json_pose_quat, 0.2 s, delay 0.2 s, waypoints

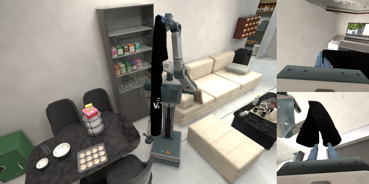R 426 -110 918, 12 37 92, 93 -36 3, 31. L 378 -69 2055, 72 -51 47, 38 -27 -88, 3. Camera 1448 114 2162, -79 -28 -55, -28 96 -8
{"right": {"position": [0.426, -0.110, 0.918], "rotation": [0.550, -0.156, -0.123, -0.811], "gripper": 0.031}, "left": {"position": [0.378, -0.069, 2.055], "rotation": [0.395, -0.237, 0.458, -0.761], "gripper": 0.003}}

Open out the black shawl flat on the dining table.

{"left": {"position": [0.378, -0.069, 2.054], "rotation": [0.396, -0.236, 0.456, -0.762], "gripper": 0.000}}
